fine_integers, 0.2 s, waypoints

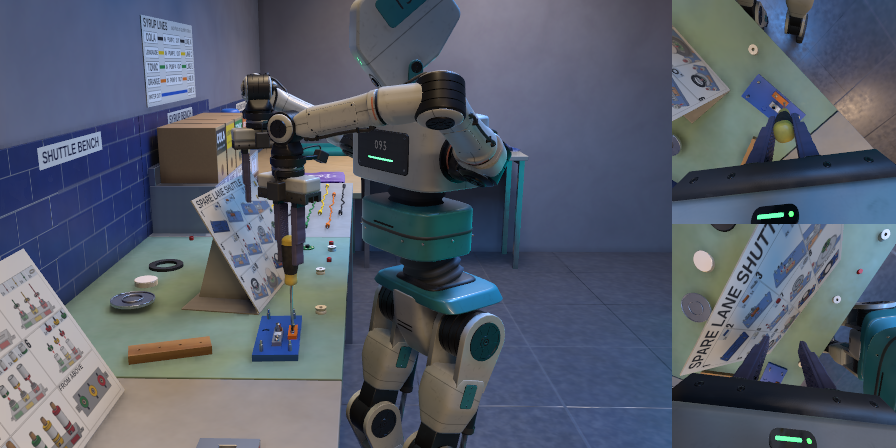R 380 -170 250, 0 1 -100, -97 26 0, 54. L 461 133 187, 0 0 -100, -32 95 0, 29. Base. Camera 1031 1238 565, -51 -83 -24, -85 52 -1
37973,-16979,24952,-19063,24897,65,5437,46144,13306,18699,5097,-30981,-21,2863,0,0,0

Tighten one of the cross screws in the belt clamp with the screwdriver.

38009,-16972,24944,-19065,24901,63,5437,46133,13405,18499,-2823,-31274,-28,0,0,-3,-5
